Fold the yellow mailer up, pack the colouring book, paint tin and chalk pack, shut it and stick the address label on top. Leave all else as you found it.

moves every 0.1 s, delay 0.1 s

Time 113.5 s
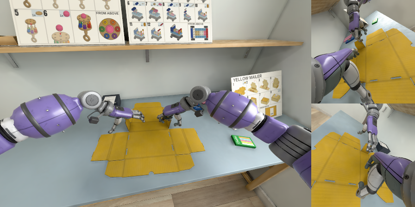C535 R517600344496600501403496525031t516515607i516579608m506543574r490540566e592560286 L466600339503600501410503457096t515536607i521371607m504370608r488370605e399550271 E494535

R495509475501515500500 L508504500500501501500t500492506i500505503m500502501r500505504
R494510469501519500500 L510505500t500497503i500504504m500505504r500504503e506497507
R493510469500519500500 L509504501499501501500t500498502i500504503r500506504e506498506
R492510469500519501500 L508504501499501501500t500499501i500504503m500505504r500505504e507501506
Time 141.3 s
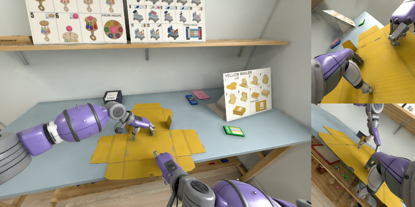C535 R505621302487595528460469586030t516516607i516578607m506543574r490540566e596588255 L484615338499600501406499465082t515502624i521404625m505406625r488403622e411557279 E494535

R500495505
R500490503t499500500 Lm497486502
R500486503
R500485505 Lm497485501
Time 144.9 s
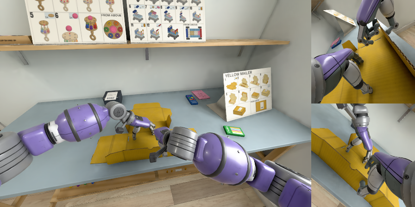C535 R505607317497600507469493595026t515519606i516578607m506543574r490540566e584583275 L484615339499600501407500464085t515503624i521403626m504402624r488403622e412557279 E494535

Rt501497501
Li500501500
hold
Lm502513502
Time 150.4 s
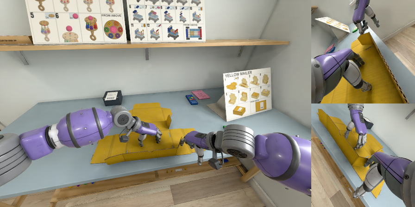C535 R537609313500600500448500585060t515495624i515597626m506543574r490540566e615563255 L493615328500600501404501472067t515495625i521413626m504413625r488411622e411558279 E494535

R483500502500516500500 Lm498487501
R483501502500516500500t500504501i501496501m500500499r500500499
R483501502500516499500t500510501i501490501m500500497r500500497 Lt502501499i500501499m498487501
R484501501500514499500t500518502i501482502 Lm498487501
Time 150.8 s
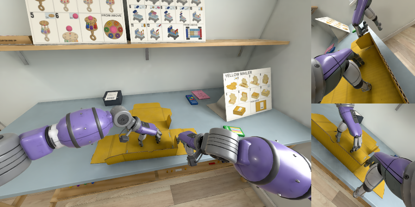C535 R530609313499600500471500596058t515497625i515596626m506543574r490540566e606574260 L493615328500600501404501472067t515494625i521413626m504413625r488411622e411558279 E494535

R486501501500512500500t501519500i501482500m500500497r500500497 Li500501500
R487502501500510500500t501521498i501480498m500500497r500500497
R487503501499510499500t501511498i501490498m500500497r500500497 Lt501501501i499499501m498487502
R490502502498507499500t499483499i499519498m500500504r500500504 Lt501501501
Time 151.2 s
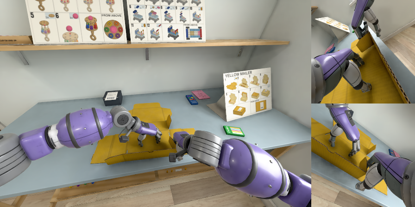C535 R524609314499600501490499600024t516519625i516573627m506544570r490540562e596582265 L493615328500600501404501472067t515495623i521414625m504412625r488411622e411558279 E494535

R493501502497504499500t499480499i499521497
R495501502496503500500t499487499i499513499
R496501502496503500500t500503500i500495501m500501500r500501500 Li500498499m499489501
R496501503497503500500t501515499i501484500m500500497r500500497
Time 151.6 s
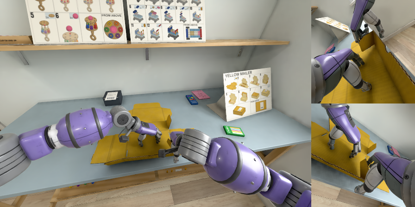C535 R520609314500600497499503600045t515506624i515589624m506543574r490540565e589585269 L493615328500600501404501472067t515494624i521414626m503411625r488411622e411558279 E494535

R495500503497502500500t501520498i501480498r500500497 Lt501502500i500497499
R495500502496501499500t502525495i502476495m500500497r500500497 Li500499500
R495500502496500500500t502524494i502478494m500500497r500500497
R495501501495500500500t502517496i502485496m500500497 Lm499490502
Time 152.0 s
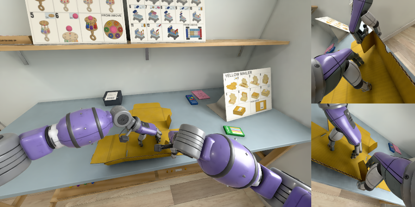C535 R518609314500600492502508600016t515525622i516567623m506544571r490540562e585586271 L493615328500600501404500472069t516494624i521411625m504411625r488411622e411558279 E494535

R496500501496500500500t504512497i501495499m500500497r500500497 Lt500502500
R494501500498498500500i500501500m500500497
R494502500499497500500m500500497r500501497
R499502502500497500500t502506498i500499500m500500497
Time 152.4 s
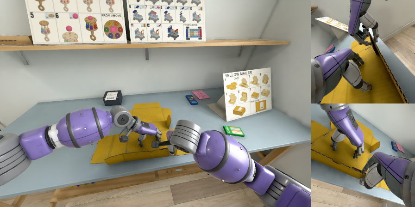C535 R516609313500599486501514599000t515535621i518555620m506544566r490540559e583586273 L493615328500600501404500472069t516495624i521411625m504411625r488411622e411558279 E494535

R506501504502497500500t502505498i501498499 Lm499490502
R509500505503497500500m500501498r500501499e514493497
R511500505502498500500t499505498i500498499
R513499505503496500500r500502499 Lm499491502
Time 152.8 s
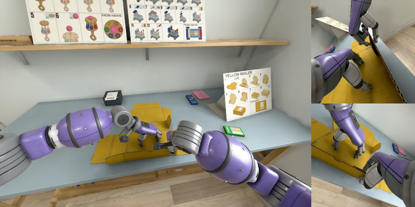C535 R517609314500599488496512599000t518535621i518555620m506545563r490542557e585585272 L493615328500600501404501472069t515494624i521411625m504411625r488411622e411558279 E494535

R514499503503494500500t498503499i500501501
R515499502503493501500t498500500i500503502
R515500502504493501500t498497501i500505502 Lt499501500
R515500501504492500500t498493501i499506501 Lm499491502
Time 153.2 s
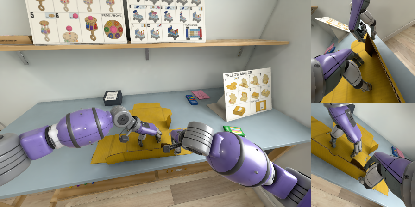C535 R523608315501600493489507599001t517536620i518558621m506545563r490543556e593582269 L493615328500600501404501472069t516495624i521411625m504411625r488411622e411558279 E494535

R514500499503491500500t500492502i499509502
R515500498503491501500t501491502i499510502
R515500498503492501500t500491502i499509502
R509500499502495501500t499478500i498521500m500498512r500497511 Lm499492502
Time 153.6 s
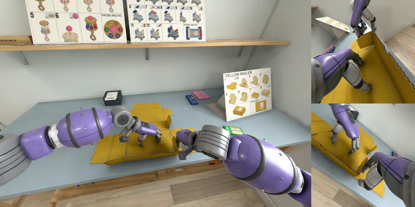C535 R529608314501600498476502597015t516527623i517568624m506545563r490544556e603577262 L493615328500600501404501472069t515495624i521411625m504411625r488411622e411558279 E494535

R503501501t499485502i499513500m500498511r500497510
Rt500496501i500502499m500499505r500499504
Rt500494500i500505499m500500502r500500502
Rt499495498m500500502
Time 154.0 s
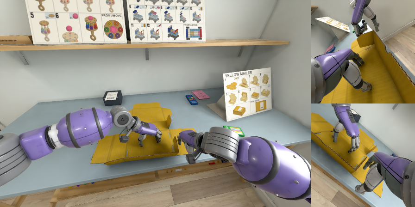C535 R531608314500600500472500596038t515510625i516582624m506543573r490541564e606574259 L493615328500600501404501472069t515495624i521411625m504411625r488411622e411558279 E494535

hold
R500501501
R500502501t499499499 Lt498501500
hold
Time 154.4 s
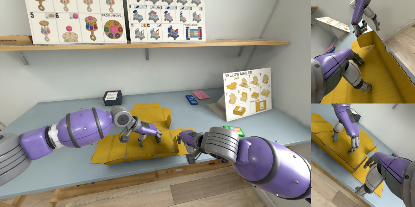C535 R531608314500600500472500596045t514505623i515588623m506543574r490540566e606574259 L493615328500600501404501472069t515495624i521411625m504411625r488411622e411558279 E494535

hold
hold
R509492507500495500500t502501500i500499500 Lm500493502
R518485513501490501500t502506501i500494500m500500499r500500499
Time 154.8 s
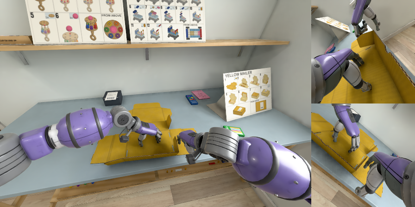C535 R532608314500600500470500596046t514505622i515588623m506543574r490540566e606574259 L493615328500600501404501471069t515495624i521411625m504411625r488411622e411558279 E494535

R519489517501486501500t501502497i500497495m500501500r500500501 Lt498500500
R517495520501483501500t500504499i500498500m500500499r500499500
R515499522502482502500t501512499i501489499m500500498r500500498
R516501522503482502500t500499497i500498492m500500501r499500500
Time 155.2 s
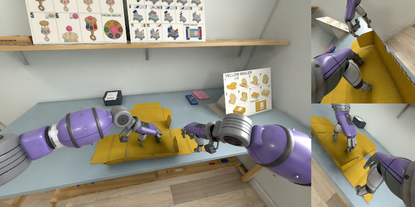C535 R540603322498600502450498587039t515510621i515584622m506544574r490540566e613565257 L493615328500600501404501471069t515495624i521411625m504411625r488411622e411558279 E494535

R516502522503482502500t500499491i500501492m500500501r500500501 Lm499493502
R515502521502481502500i499504492
R514503520502481502500t500501492i500500495
R513505517502481503500t500505500i500494498m500500499r500500499
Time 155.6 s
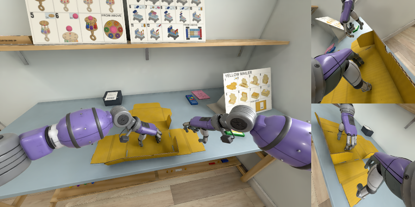C535 R546604331494600505428493569035t515512613i515581612m506544574r490540566e616560257 L493615328500600501404501471069t515495624i521411625m504411625r488411622e411558279 E494535

R512508513502481503500t500512498i501488496m500500497r500500497
R511509510502481503500t500503495i500498497m500500501r500501500
R510510507501481503500t500501499i500501500m500500501r500500501
R510511507501481503500t500495498i500503500m500500502
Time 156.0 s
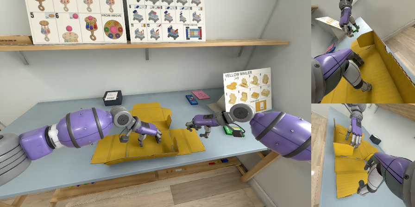C535 R551607335488599505412487546024t516519609i516574608m506544573r490540565e614562259 L493615328500600501404501471069t515495624i521411625m504411625r488411622e411558279 E494535

R510512507502482503500i500500499 Lm500494502
R510512507502482503500t500501498i501494497m500500499r500500499
R510512507501481503500t500500498i500499499m499500500r500500501 Lt498499500
R509511506501482503500t501503498m500500501r500500501
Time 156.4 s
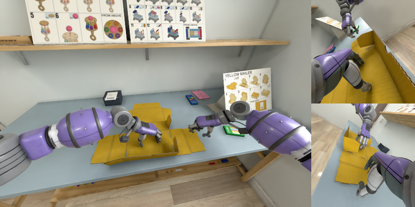C535 R555612338482598503404481519026t516517608i517572607m506544574r490540565e609566264 L493615328500600501404501471069t515495624i521411625m504411625r488411622e411558279 E494535

R505507504501490502500t501502499m500500501
R502503502500497500500
hold
Lt497499500
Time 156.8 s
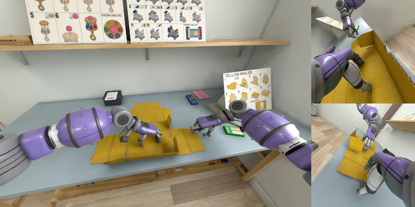C535 R557614339479598501402479506024t517519606i516574607m506544575r490540566e604568269 L493615328500600501404501471069t515495624i521411625m504411625r488411622e411558279 E494535

R499502501 Lm499494502
R498508501
R497514501
R497514501500499500500
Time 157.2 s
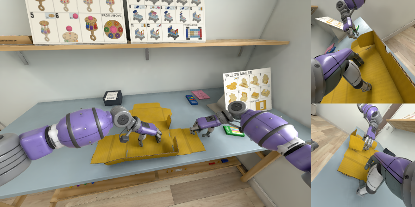C535 R556616339479598501402479506024t517519606i516574607m506544575r490540566e604569269 L493615328500600501404501471069t515495624i521411625m504411625r488411622e411558279 E494535

R498510501
L499513499
R499503501 L500513499m500495502
R496503501 L501513499
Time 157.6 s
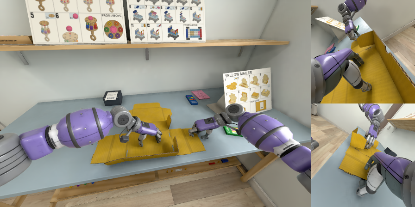C535 R556619339479598501402479505024t517519606i516574607m506544575r490540566e602571269 L493615328500600501404501471069t515495624i521411625m504412625r488411622e411558279 E494535

R493502501 L501513499t498497500
R492502500 L501513499m500493502
R492502500 L501513499m500491502
R495499500500500502500 L501513499t498495500
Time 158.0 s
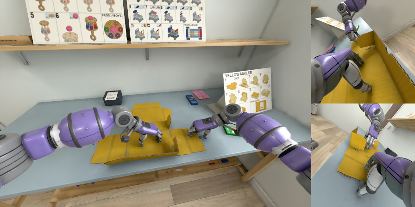C535 R553619338480598501402480505024t516519606i516574607m506544575r490540566e602571270 L494615329500600501404501471069t514497624i521412625m504415625r488411622e412558279 E494535

R497496501500500504500 Lt499494501m500489503
R498491501500500510500
R498487500500500516500t500502500e501502497 Lt500493501i500499501m500487503
R498486500500500518500t500503499 Lt500493500m500486502
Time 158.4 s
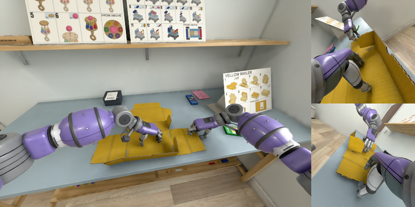C535 R552616338470595502405470505026t516517607i516574607m506544575r490540566e602571269 L494615329500600501404500471068t514497625i521412625m504416625r488411622e412558279 E494535

R497485501501500519500 Lm500485502
R495485501501500518500t501504499 Lm500484502
R493486500501500515500t501504499 Lt501495500m500484502
R491486500500500514500t502504499 Lm500483502
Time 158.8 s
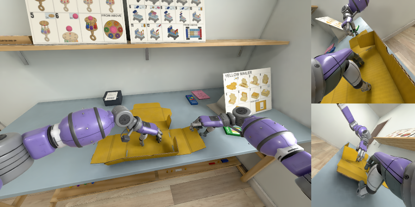C535 R551608338447585503415447505026t516518606i516574607m506544575r490540566e602573268 L494615329500600501404501471066t514494625i521412626m504415625r488411622e412558279 E494535

R489487500500500513500 Li500500499m500483501
R488490499500500509500 Lt502496500m500482501
R488492499500500506500t501503500 Lm500482501
R491496500 Lm500482501
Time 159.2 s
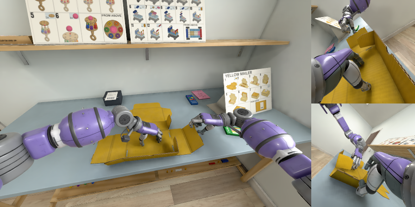C535 R547602338435576504424435504023t517520605i516574607m506544575r490540566e600576267 L494615329500600501404500471065t514493624i521412625m504414625r488411622e412558279 E494535

Rt501502500 Lt502497500m499481501
Rt501500501
R499502501500500501500 Lt502498500m499481501
Rt500499501 Lt503498500m499480501
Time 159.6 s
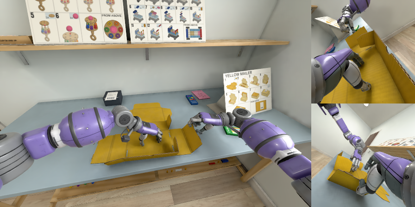C535 R546601338434575504425434504022t517522605i516574607m506544575r490540566e600576267 L494615329500600502404500471066t514493624i521412625m504414625r488411622e412558279 E494535

R500502501500500500500t500499501
R506504502499500494500t500499502 Lt503498501m499480501
R513509503499500487500 Lt503499501
R519520504499500484500t500499501
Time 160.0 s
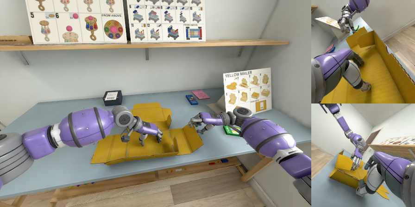C535 R548602338438579504421438505023t517520606i516574607m506544575r490540566e601576267 L494615329500600502404500472068t514494624i521412625m504410625r488411622e412558279 E494535

R522530505499500482500t499499500
R515530503499500482500e503492504 Lm499485501
R504525502499500481500e504492503 Lt504499500m499486501
R497519501499500482500
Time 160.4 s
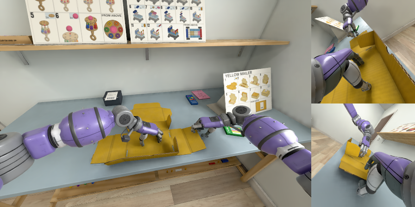C535 R555614339461592502408461505024t516520607i516574607m506544575r490540566e602572268 L494615329500600502404500472069t514494625i521412625m504409625r488411622e413558279 E494535

R495513501499500485500 Lt504499500m499487501
R492507500500500490500 Lt504500500m499488501
R490503500500500497500 Lm499489501
R492499500500500503500t500500499
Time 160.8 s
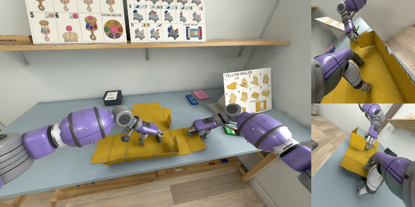C535 R553618338480598502402480505024t516519607i516574607m506544575r490540566e603570270 L494615329500600502404500472069t514494624i521412625m504409625r488411622e413558279 E494535

R495495500500500507500 Lm499490501
R496490500500500510500 Lm499490502
R494486500500500513500 Lt505500500m499491502
R491484500501500514500
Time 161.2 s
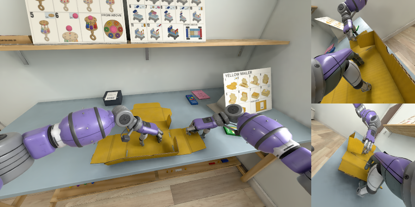C535 R550615338469595502405468505024t516519606i516574607m506544575r490540566e602571269 L494615329500600502404500472069t515495624i521412625m504409625r488411622e412558279 E494535

R489482500501500514500t502500500 Lm499491502
R488479499500500514500 Lm499492502
R487478499500500514500
R485477499501500513500 Lt503498501
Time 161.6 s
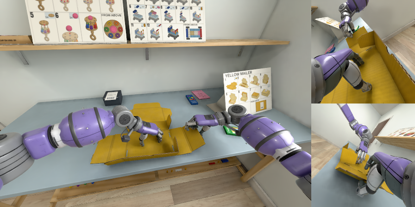C535 R544606337449586503414449505025t518519606i516574607m506544575r490540566e602574267 L494615329500600502404501472070t516495624i521412625m504410625r488411622e412558279 E494535

R483477499501500511500t500501500e500502498 Lm499493503
R478478498500500507500
R474482498t500501501 Lm499493502
R470486498499500496500t499500501 Lm499493502
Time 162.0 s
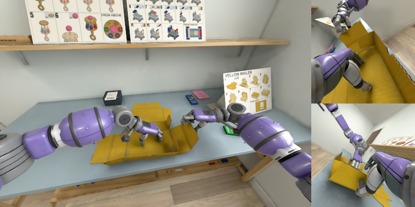C535 R536595336439579504421438504024t518520606i516574607m506544575r490540566e601575267 L494614329501600502404501472069t516495625i521412625m504410626r488411622e412558279 E494535

R469490498499500490500 Lt501498500
R468495498499500488500t499501500
R467497498499500487500m500499499 Lm500494501
R470500498500500488500t499501500 Lt501497500
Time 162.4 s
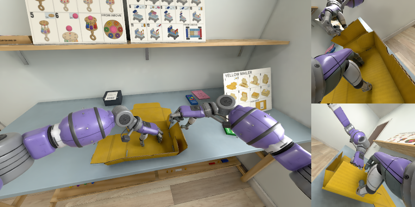C535 R522591335451587502413451505024t517520606i516574607m506544575r490540566e600572271 L494614329501600502404501472069t516495625i521412625m503410626r488411622e412558279 E494535

R478502499500501490500
R504502502e503492502 Lm500495501
R530501505500500500500e513492492 Lt500498500m500496502
R538503505500500502500m500501501 Lt500498500
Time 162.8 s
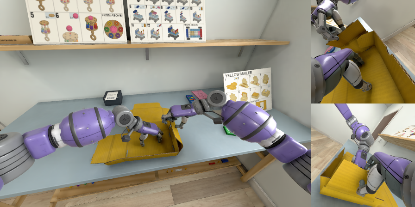C535 R519591335462592503408462506023t516520606i516574607m506543574r490540566e598569275 L495615329500600501404500472069t516494624i521412625m504409625r488411622e413558280 E494535

R533506504500500503500t500499500 Lm500497502
R529507504 Lt500497500
R529507505500499502500 Lm500497502
R531506505 Lt499497500
